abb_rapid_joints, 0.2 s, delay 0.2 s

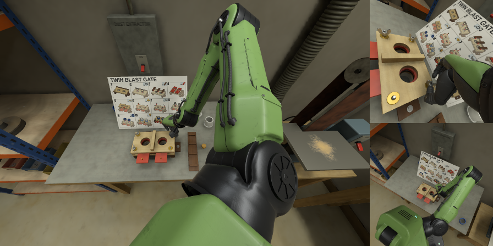R joints -55 128 135 -47 131, 401 -288 81, -1 0 -100, 100 -5 -1, 14, tips 17 26 106, 17 67 108, 6 44 74, -10 40 66. Torso joints 742. Base. Head -49 52. Camera 100 -57 631, 41 -47 -78, -75 -66 0
MoveAbsJ [-55.0,128.4,134.5,-47.1,130.6], vmax, fine, tool0;
g_MoveTo 14.3;
Set_thumb [17.2,26.3,106.3];
Set_index [17.3,67.4,107.8];
Set_middle [6.1,43.6,73.9];
Set_ring [-9.9,40.1,65.5];
Set_torso [742.5];
Set_base [0.0,0.0,0.0];
Set_head [-48.7,51.6];

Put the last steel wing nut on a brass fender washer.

MoveAbsJ [-54.9,128.4,134.5,-47.1,130.6], vmax, fine, tool0;
Set_index [17.5,66.8,108.3];
Set_middle [6.0,43.8,74.0];
Set_ring [-9.9,40.2,65.0];
Set_torso [762.9];
